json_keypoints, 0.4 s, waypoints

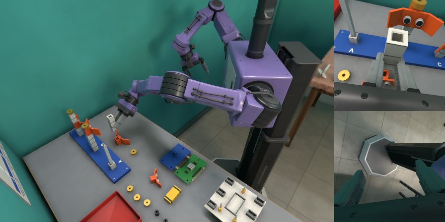R 255 -222 191, -49 -1 -87, -86 16 48, 94. L 652 134 127, 52 65 -55, 78 -63 0, 23. Base. Camera 305 772 758, 11 -76 -64, -99 -10 -6
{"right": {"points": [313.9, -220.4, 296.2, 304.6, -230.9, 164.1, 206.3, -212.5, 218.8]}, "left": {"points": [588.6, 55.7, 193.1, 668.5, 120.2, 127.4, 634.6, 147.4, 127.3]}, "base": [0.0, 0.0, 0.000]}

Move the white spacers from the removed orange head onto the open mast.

{"right": {"points": [313.8, -220.3, 296.2, 304.5, -230.7, 164.1, 206.2, -212.4, 218.7]}, "left": {"points": [586.1, 80.6, 279.9, 656.4, 153.1, 214.4, 640.8, 165.6, 214.4]}, "base": [-0.1, 0.0, 0.000]}
